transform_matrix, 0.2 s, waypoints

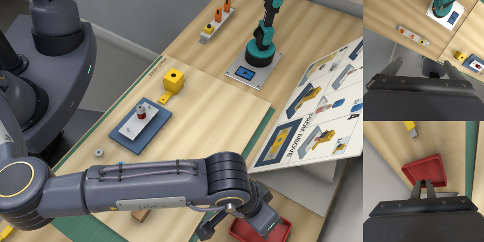R 719 -331 808, 42 4 -91, -71 64 -30, 13. L 513 252 1021, 0 0 -100, 0 -100 0, 110. Base. Camera 604 -531 1459, -12 53 -84, 98 19 -2
right matrix: -0.569 -0.709 0.416 0.719 -0.767 0.640 0.042 -0.331 -0.296 -0.295 -0.909 0.808; gripper: 0.013
left matrix: 1.000 0.000 -0.002 0.513 0.000 -1.000 0.000 0.252 -0.002 0.000 -1.000 1.021; gripper: 0.110
base: 0.000 0.000 0.000

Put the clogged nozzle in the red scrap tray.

right matrix: -0.569 -0.711 0.413 0.720 -0.768 0.639 0.042 -0.331 -0.294 -0.294 -0.910 0.799; gripper: 0.000
left matrix: 1.000 0.000 -0.001 0.512 0.000 -1.000 0.000 0.252 -0.001 0.000 -1.000 1.021
